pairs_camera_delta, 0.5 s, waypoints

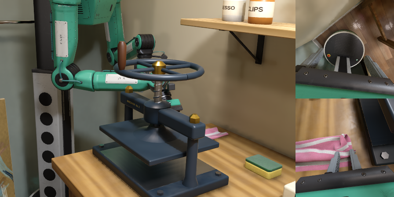R 101 121 1307, 31 89 -34, -83 8 -55, 26. L -19 -56 1655, -3 96 28, -21 26 -94, 110. Camera 1306, 3 -96 -27

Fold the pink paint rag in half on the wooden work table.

R: position x=+37 y=-38 z=-2 rotation rx=+13.5 ry=-1.6 rz=+7.1 grip=+40 | L: position x=+0 y=+0 z=+0 rotation rx=+0.0 ry=+0.0 rz=-0.1
